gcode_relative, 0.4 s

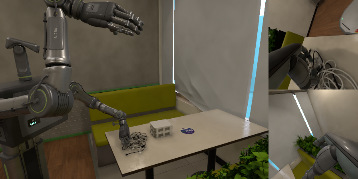R 676 28 853, 32 79 -53, 95 -31 11, 114, tips 18 -13 147, 25 124 148, 5 125 149, -15 125 145, -33 123 122. L 394 500 21, 41 10 -91, -25 97 0, 13, tips 21 -34 128, 21 -78 129, 7 -52 88, -12 -48 79, -26 -47 71. Camera 983 -574 783, -42 88 -24, 91 42 -5

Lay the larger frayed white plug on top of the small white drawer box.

T2 G91 G1 X2.1 Y0.5 Z-17.1 A0.0 B0.0 C0.0 S13.6
T2 M100 (thumb) -0.1 1.0 1.0
